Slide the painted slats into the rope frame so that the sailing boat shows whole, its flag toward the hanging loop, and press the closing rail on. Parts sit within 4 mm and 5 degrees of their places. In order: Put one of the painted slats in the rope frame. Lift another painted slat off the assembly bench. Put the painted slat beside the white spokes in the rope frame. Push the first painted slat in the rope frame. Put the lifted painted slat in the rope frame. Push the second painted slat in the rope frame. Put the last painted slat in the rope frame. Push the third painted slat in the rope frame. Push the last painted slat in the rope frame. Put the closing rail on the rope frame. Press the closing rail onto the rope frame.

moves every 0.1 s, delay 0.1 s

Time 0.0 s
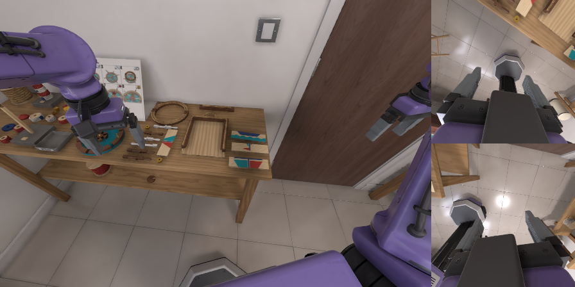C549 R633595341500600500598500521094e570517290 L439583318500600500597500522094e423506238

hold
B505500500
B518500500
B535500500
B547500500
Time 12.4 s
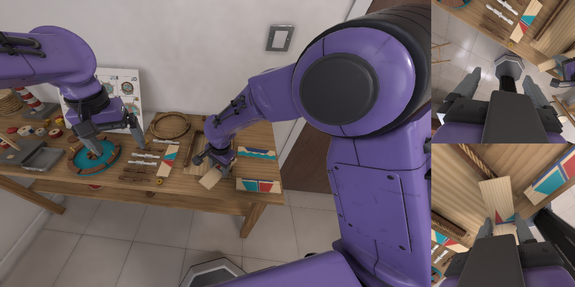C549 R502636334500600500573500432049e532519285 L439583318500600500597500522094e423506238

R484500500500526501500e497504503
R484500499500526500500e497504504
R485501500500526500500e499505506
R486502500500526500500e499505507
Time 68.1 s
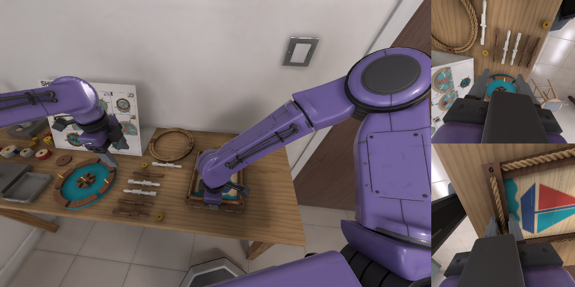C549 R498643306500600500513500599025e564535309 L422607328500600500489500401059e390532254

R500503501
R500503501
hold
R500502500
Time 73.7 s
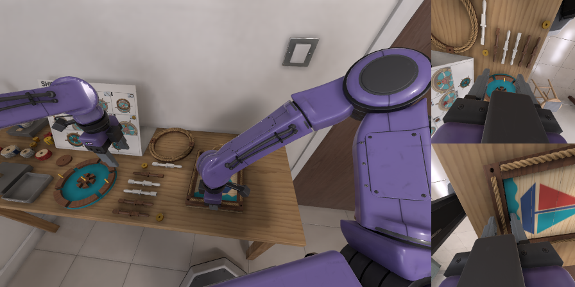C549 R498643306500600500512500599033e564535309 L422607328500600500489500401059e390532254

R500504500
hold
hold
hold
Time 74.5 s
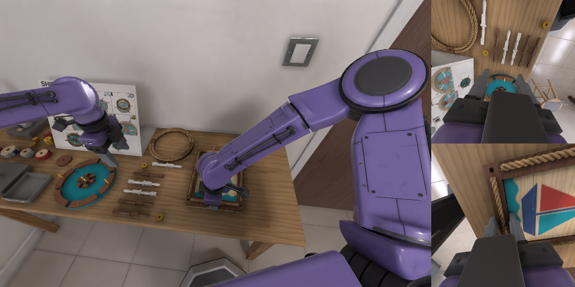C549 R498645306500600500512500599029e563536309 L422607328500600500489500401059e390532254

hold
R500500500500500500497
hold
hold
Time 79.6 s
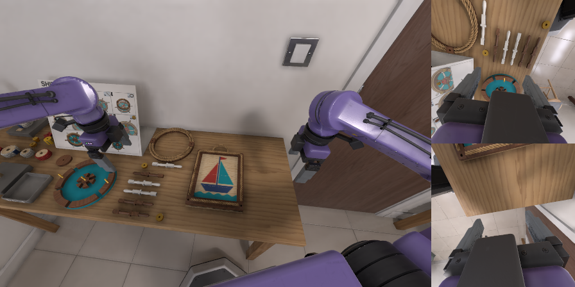C549 R563610322500600500512500599094e627574271 L422607328500600500489500401094e390532254

hold
hold
hold
hold
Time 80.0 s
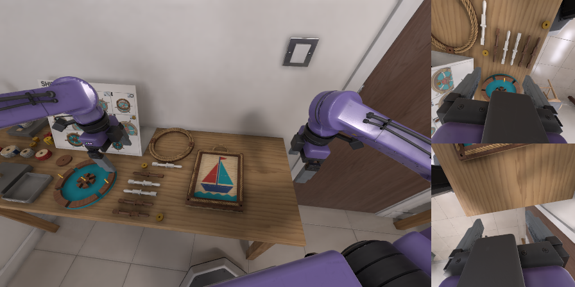C549 R563610322500600500512500599094e627574271 L422607328500600500489500401094e390532254

done
